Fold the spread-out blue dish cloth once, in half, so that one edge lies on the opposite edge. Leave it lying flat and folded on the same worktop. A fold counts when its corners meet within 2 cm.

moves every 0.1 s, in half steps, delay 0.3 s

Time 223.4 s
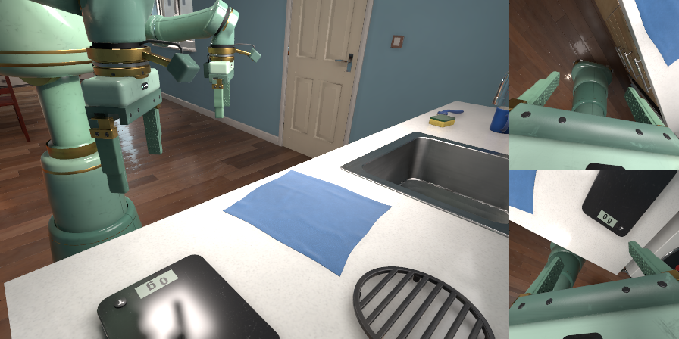C527 R461547342501600499494499400110e398472313 L480554447499600500493500400110e417502482

hold
Le509500516
L500498500e525496539
Le537490556
Le542484558
L500500500e546480557
R498498501 Le549474553
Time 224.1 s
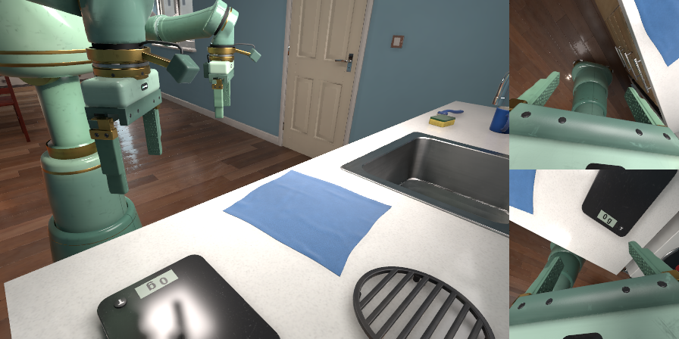C527 R461547342501600499494499400110e398472313 L480554446500600501493501400110e420502486

Le550466551
Le549460544
Le549456538
L497498499e551454533
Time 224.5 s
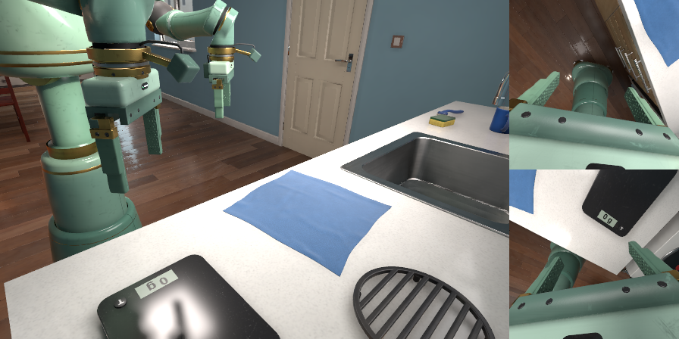C527 R461547342501600499494499400110e398472313 L480554447500600501494501400110e430498498

Le543456525
L498500501
hold
hold
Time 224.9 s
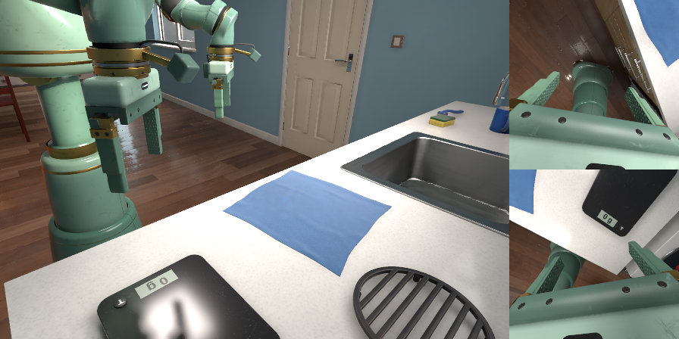C527 R461547343501600499494499400110e398472313 L480554447500600501494501400110e440489505

L500498500
hold
R500504500 L500502500
R500514500e502512499 L500514500e500516500
R498530501e503526497 L498530501e498536501
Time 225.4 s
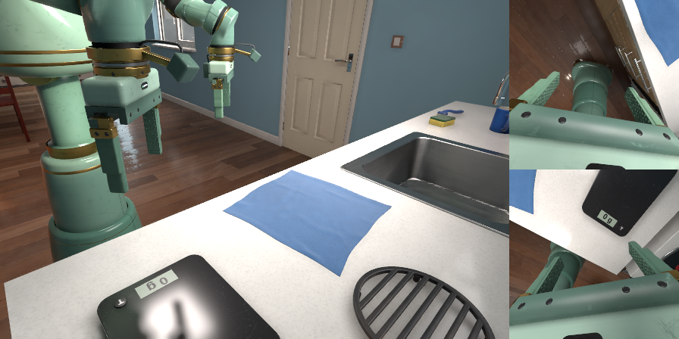C527 R461547342501600499494499400110e398472313 L480554447499600501494500400110e443486507

R498544501e503538497 L498546501e495550498
R500552500e503542501 L500554500e491552495
R500548500e503540501 L500548500e494550496
R500542500e502540499 L500542500e496548500
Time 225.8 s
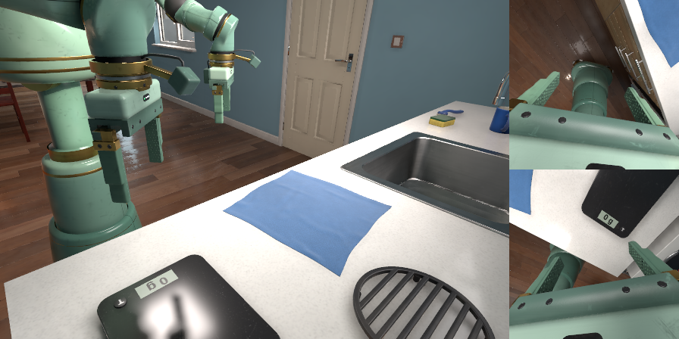C527 R461550342501600499494499400110e399475313 L480558447499600500494500400110e443489507

R500542500e502540499 L500542500e496548500
R500540500e501538497 L498540501e497546499
R498540501e501538497 L500540500e496546500
R498534501e502534495 L500536500e496546500
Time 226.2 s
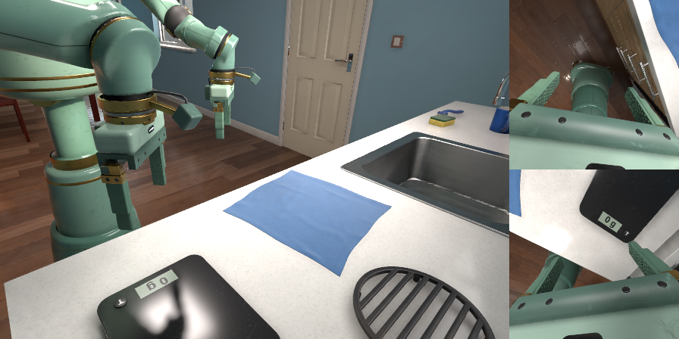C527 R462562342501600499494499400110e399484313 L480570447499600500494500400110e441500506

R500522500e501526493 L498524501e498542501
R500508500 L500506500e499522503
hold
hold
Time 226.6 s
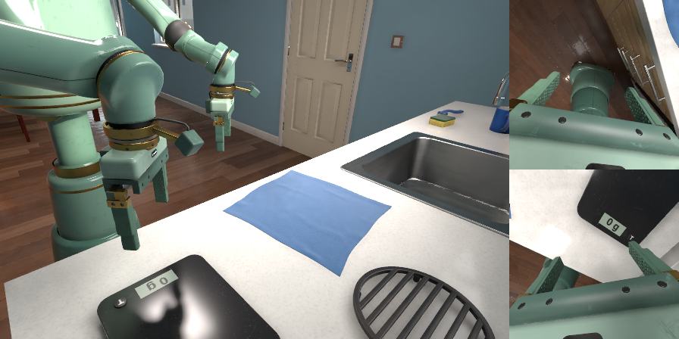C527 R461570342501600499494499400110e400492312 L480578447499600500494500400110e441510506

hold
hold
hold
hold
hold
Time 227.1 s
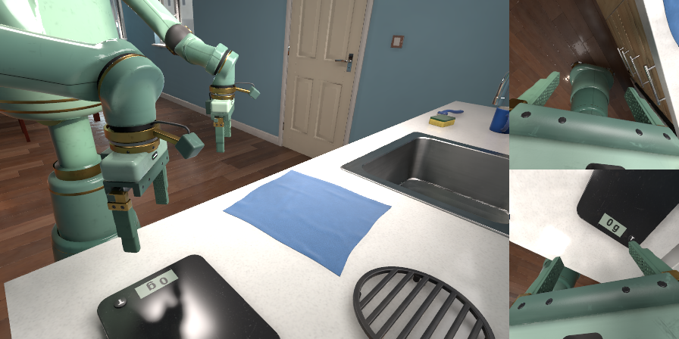C527 R461571342501600499494499400110e400493312 L480578447499600500494500400110e440513506

R500498500e501502497 L498498501e501506502
Re500506496 Le502510504
Re500508494 Le504512505
Re500508494 Le504512505
Re500508494 Le504514505
Re500510494 Le507516506
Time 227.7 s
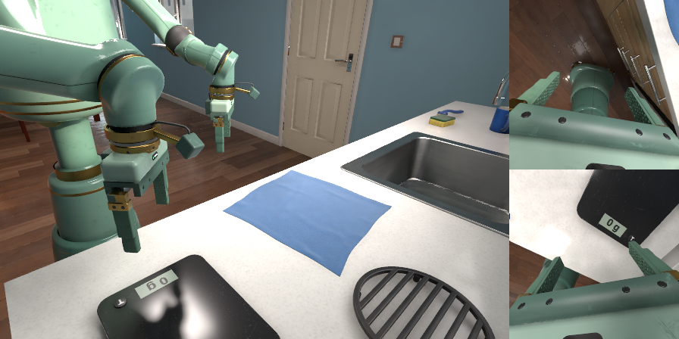C527 R462571342501600500494500400110e400494311 L480578447499600501494500400110e441514506

R498498501e500512494 Le507518506
Re500514494 Le507520506
Re501514493 Le509520505
Re501516493 Le511522506
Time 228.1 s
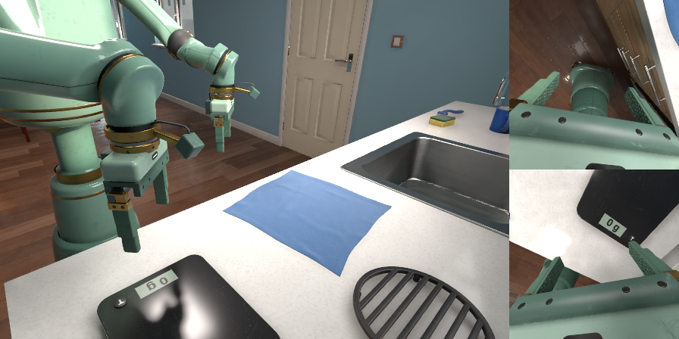C527 R462570342501600499494500400110e400496310 L480578447500600500494500400110e442517507

Re501516491 L500498500e512522508
Re501518491 Le514524507
Re502518490 Le514524507
R500498500e502520490 Le516526506
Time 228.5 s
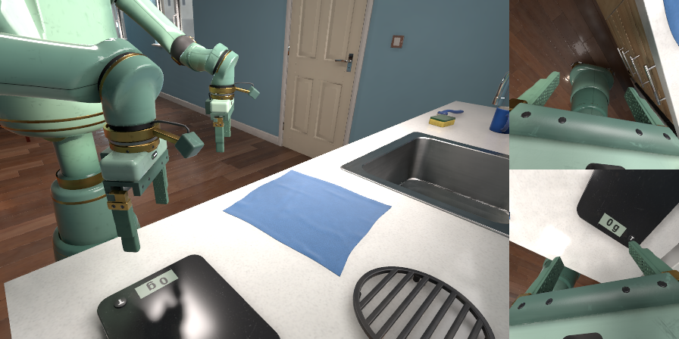C527 R461570342501600499494499400110e400499309 L480578447500600500494500400110e444522509

Re503520492 Le516524506
Re501522493 Le518522506
Re501520493 Le518522507
R500500500e503522492 Le520522507
